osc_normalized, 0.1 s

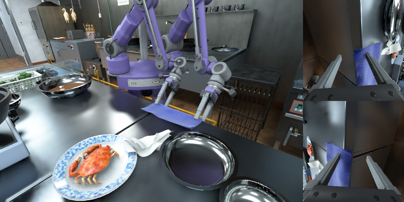R 319 69 784, 50 -51 -70, -50 49 -72, 76. L 470 217 785, 51 -51 -69, 49 -49 72, 70. Camera 1032 0 1181, -89 3 -46, 5 100 -5

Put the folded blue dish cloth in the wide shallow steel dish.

[0.031, -0.026, 0.017, 0.000, 0.000, 0.000, -0.97, 0.025, -0.028, 0.014, 0.000, 0.000, 0.000, -0.83]
